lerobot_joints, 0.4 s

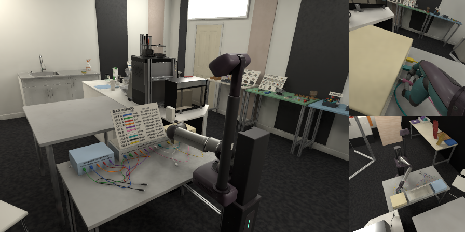R joints -18 87 -71 69 61 33 63, 706 -262 34, 39 -2 -92, -3 -100 0, 0, tips 17 35 106, 19 55 108, 6 45 63, -10 43 56, -22 42 50. Torso joints 703. Base. Camera -608 924 901, 73 -59 -34, -62 -79 4
{"j1.pos": -18.0, "j2.pos": 86.9, "j3.pos": -71.2, "j4.pos": 68.9, "j5.pos": 60.8, "j6.pos": 33.3, "j7.pos": 63.0, "grip.pos": 0, "thumb_x.pos": 17.0, "thumb_y.pos": 35.2, "thumb_z.pos": 106.1, "index_x.pos": 18.7, "index_y.pos": 55.3, "index_z.pos": 108.1, "middle_x.pos": 6.5, "middle_y.pos": 44.7, "middle_z.pos": 62.5, "ring_x.pos": -10.2, "ring_y.pos": 43.1, "ring_z.pos": 55.9, "little_x.pos": -22.0, "little_y.pos": 41.7, "little_z.pos": 50.5, "t1.pos": 703.3, "forward.pos": 0.0, "left.pos": 0.0, "turn_left.pos": 0.0}

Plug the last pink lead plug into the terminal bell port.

{"j1.pos": -19.1, "j2.pos": 84.9, "j3.pos": -69.4, "j4.pos": 73.1, "j5.pos": 61.8, "j6.pos": 30.7, "j7.pos": 59.5, "grip.pos": 0, "thumb_x.pos": 21.0, "thumb_y.pos": 58.2, "thumb_z.pos": 91.1, "index_x.pos": 23.7, "index_y.pos": 34.2, "index_z.pos": 91.0, "middle_x.pos": 6.5, "middle_y.pos": 44.5, "middle_z.pos": 63.2, "ring_x.pos": -10.4, "ring_y.pos": 43.3, "ring_z.pos": 55.9, "little_x.pos": -21.4, "little_y.pos": 41.3, "little_z.pos": 50.8, "t1.pos": 703.3, "forward.pos": 0.2, "left.pos": 0.0, "turn_left.pos": 0.0}
